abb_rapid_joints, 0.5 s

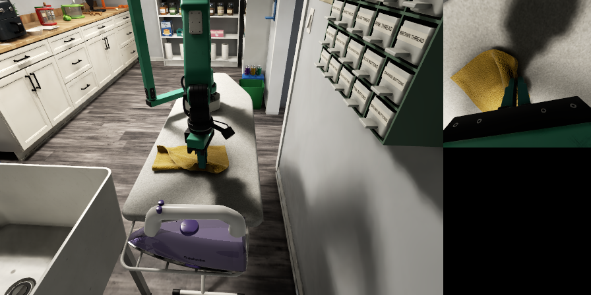R joints 37 35 102 43 108, 376 -286 918, 0 0 -100, 57 -82 0, 5. Camera 840 -619 1389, -61 53 -59, 66 75 0
MoveAbsJ [37.3,34.6,102.2,43.0,107.7], vmax, fine, tool0;
g_MoveTo 4.9;

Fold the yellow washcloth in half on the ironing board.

MoveAbsJ [31.7,23.5,120.6,35.9,138.6], vmax, fine, tool0;
g_MoveTo 4.4;
